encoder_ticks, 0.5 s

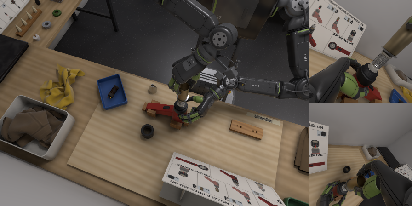R joints 126 13 -110 93 -87 99 -59, 494 -73 310, 1 1 -100, 64 -77 0, 28, tips 16 24 125, 24 66 126, 6 67 125, -10 43 56, -22 42 51. L joints 50 31 -81 112 -13 -47 151, 491 -67 127, 28 -90 -34, -96 -29 0, 53, tips 15 -14 125, 23 -80 126, 6 -83 125, -10 -43 56, -22 -42 51. Torso joints 407. Camera 857 -14 962, -38 -19 -91, -36 93 -4
3484,2197,801,3102,1059,3173,1374,28,16,24,125,24,66,126,6,67,125,-10,43,56,-22,42,51,2621,2399,1124,3327,1902,1514,3764,53,15,-14,125,23,-80,126,6,-83,125,-10,-43,56,-22,-42,51,407

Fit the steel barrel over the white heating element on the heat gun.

3476,2201,797,3119,1050,3164,1392,13,18,42,120,22,56,123,6,60,122,-11,42,56,-21,41,51,2619,2399,1124,3327,1899,1513,3764,38,16,-33,121,22,-69,124,6,-72,124,-10,-43,56,-21,-41,52,407
